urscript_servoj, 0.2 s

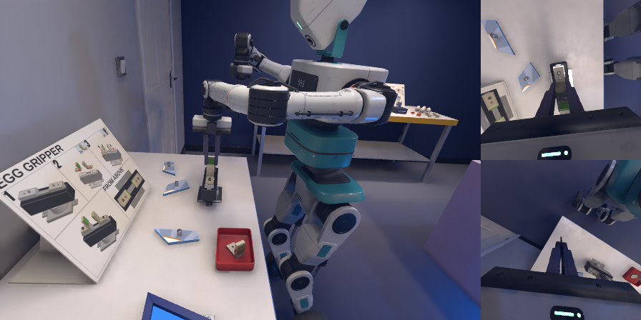R joints 112 71 -83 131 -66 106 -131, 306 -281 285, 1 0 -100, -25 97 0, 4. L joints 90 12 -94 88 -90 86 -23, 450 0 130, 0 -1 -100, -99 15 0, 25. Torso joints 383. Base. Camera 526 782 517, -21 -88 -43, -98 20 8
servoj([1.9548, 1.2428, -1.4528, 2.2802, -1.1580, 1.8456, -2.2949]) # right
rq_move(246) # right
servoj([1.5767, 0.2130, -1.6374, 1.5396, -1.5638, 1.4997, -0.3967]) # left
rq_move(205) # left
set_torso([0.383])
set_base([0.000, 0.000, 0.0000])

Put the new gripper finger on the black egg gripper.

servoj([1.9548, 1.2423, -1.4527, 2.2792, -1.1578, 1.8460, -2.2952]) # right
rq_move(255) # right
servoj([1.5754, 0.2129, -1.6385, 1.5392, -1.5649, 1.4983, -0.3969]) # left
rq_move(167) # left
set_base([0.000, 0.000, -0.0003])
